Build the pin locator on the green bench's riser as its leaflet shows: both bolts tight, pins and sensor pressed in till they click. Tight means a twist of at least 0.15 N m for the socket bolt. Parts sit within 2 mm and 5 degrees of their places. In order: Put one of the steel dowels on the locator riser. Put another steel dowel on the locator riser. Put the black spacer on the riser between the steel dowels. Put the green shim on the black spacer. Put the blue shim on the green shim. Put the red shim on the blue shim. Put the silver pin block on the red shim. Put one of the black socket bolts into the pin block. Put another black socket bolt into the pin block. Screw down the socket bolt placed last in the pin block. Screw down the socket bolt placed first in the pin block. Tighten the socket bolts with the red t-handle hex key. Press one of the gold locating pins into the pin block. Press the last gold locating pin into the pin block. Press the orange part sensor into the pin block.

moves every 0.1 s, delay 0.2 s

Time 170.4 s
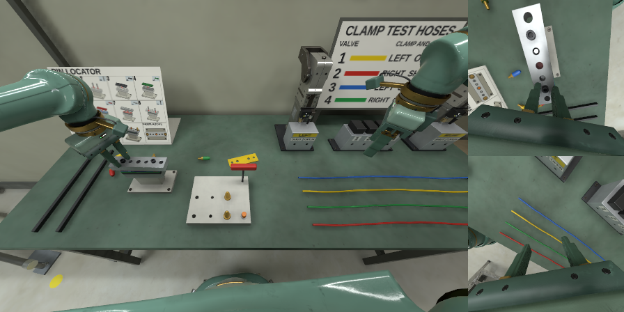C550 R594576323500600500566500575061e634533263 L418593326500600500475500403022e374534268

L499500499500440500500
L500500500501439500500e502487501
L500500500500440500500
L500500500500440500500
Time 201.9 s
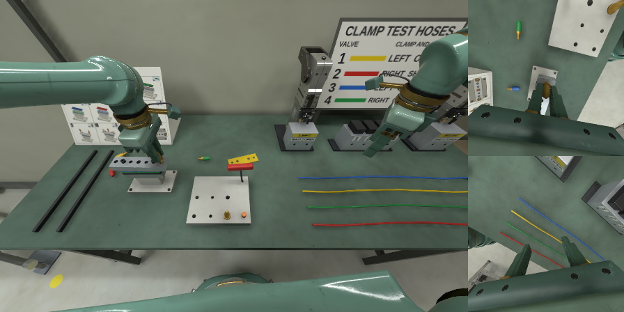C550 R594577323500600500566500575061e634533263 L447588325500600500498500400015e389520284

hold
hold
L500505499
L500508499
L500509499
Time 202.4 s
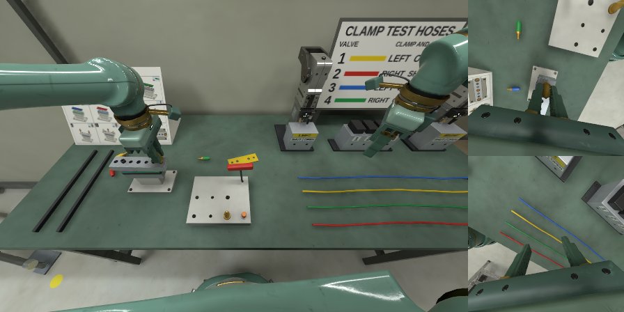C550 R594577323500600500566500575061e634533263 L447589325500600500498500400015e389520284

L500509499
L500510499
L500511499
L500509499
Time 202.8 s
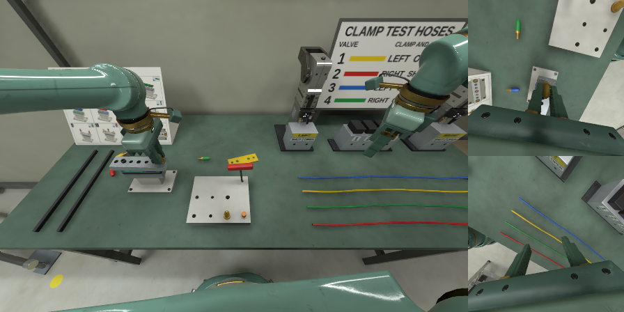C550 R594577323500600500566500575061e634533264 L447591325500600501498501400015e389521284

hold
hold
L500503499
L500499499
L500498499
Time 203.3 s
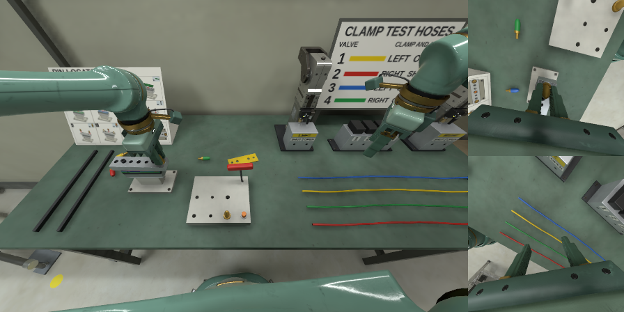C550 R594577323500600500566500575061e634533264 L447591325500600500498500400015e389521284

hold
hold
hold
L500498499500500500518
hold
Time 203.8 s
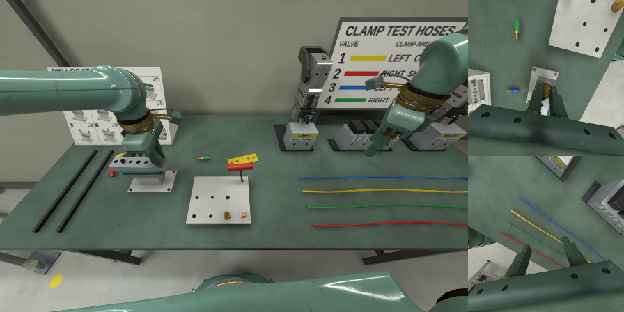C550 R594577323500600500566500575061e634533263 L447591325500600500498500400015e389521284

hold
L500500500
hold
hold
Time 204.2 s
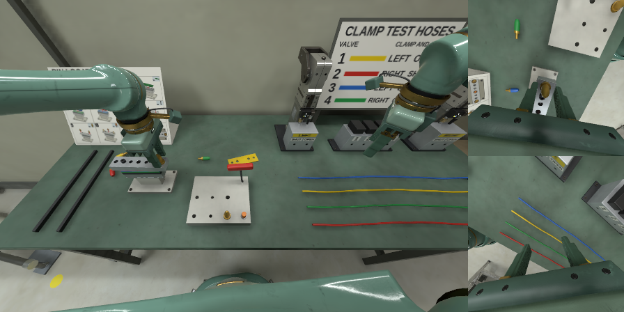C550 R594577323500600500566500575061e634533263 L447591325500600500498500400033e389521284

hold
L500486500
L501473499
L509471494
L519480486
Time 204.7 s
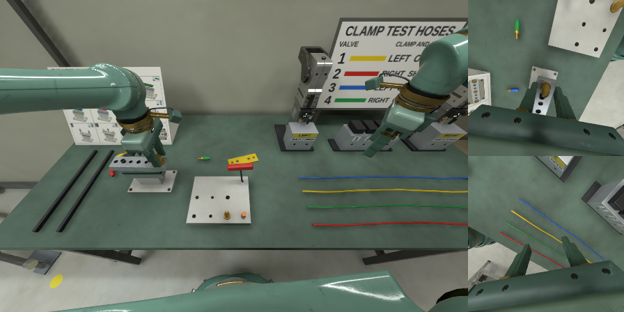C550 R594577323500600500566500575061e634533263 L447587325500600500498500400033e389518283

L533499478
L543517472
L548525469
L549526468
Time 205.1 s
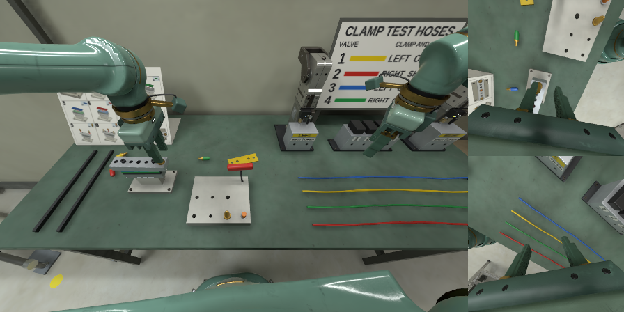C550 R594577323500600500566500575061e634533263 L455582320500600500498500400033e393514285

L549526468
L548526468500500499500
L547526469
L544524471
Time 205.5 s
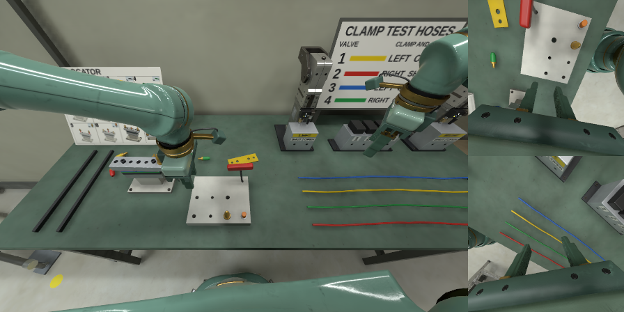C550 R594577323500600500566500575061e634533263 L478594304499600500498500400033e413517297

L535519477
L524513484
L512506492
hold
